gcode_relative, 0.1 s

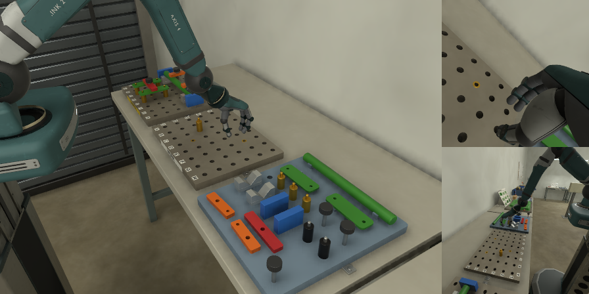R 574 192 975, 1 1 -100, 95 32 1, 33, tips 15 23 125, 24 71 125, 6 70 126. Base. Camera 370 -730 1529, 14 83 -54, 98 -20 -6

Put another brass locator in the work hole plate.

G91 G1 X9.7 Y-20.2 Z0.1 A-0.4 B0.3 C-2.7 S32.7
